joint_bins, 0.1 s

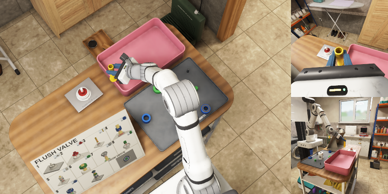R joints 12 30 114 107 35 43, 690 -9 210, 72 41 -57, 49 -87 -1, 22. Torso joints 580. Base. Camera 3 266 1654, 32 -21 -93, -58 -81 -2

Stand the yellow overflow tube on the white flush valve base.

121 132 121 123 128 132 0 128 128 128 128
